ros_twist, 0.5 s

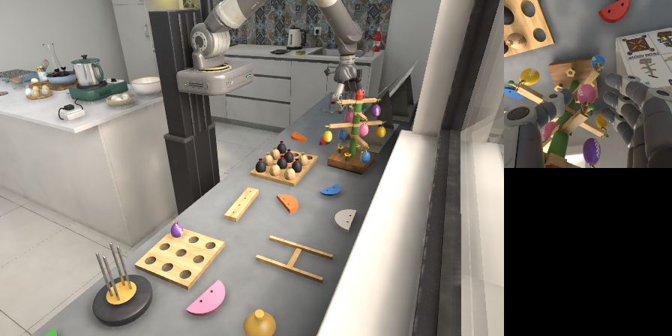R 529 278 1027, 9 -5 -99, 30 95 -2, 47, tips 0 -36 176, 30 34 178, 0 34 178, -30 34 178. Base. Camera 840 -1044 1451, -45 76 -48, 87 49 -3

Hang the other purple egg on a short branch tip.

twist: {linear: {x: -0.130, y: -0.051, z: 0.087}, angular: {x: 0.04, y: 0.06, z: -0.15}}
gripper: {position: 0.047}
thumb: {thumb_x: 0.000, thumb_y: 0.000, thumb_z: 0.000}
index: {index_x: 0.000, index_y: 0.000, index_z: 0.000}
middle: {middle_x: 0.000, middle_y: 0.000, middle_z: 0.000}
ring: {ring_x: 0.000, ring_y: 0.000, ring_z: 0.000}
cmd_vel: {linear: {x: 0.000, y: 0.000}, angular: {z: 0.000}}
